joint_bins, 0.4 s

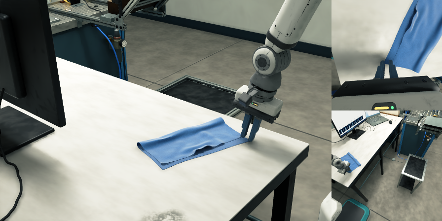R joints -2 17 141 8 11 -103, 433 21 21, 20 3 -98, 97 13 20, 11. Torso joints 503. Camera -68 900 616, 59 -66 -46, -76 -65 -3

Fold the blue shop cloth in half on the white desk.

115 108 101 103 192 185 150 128
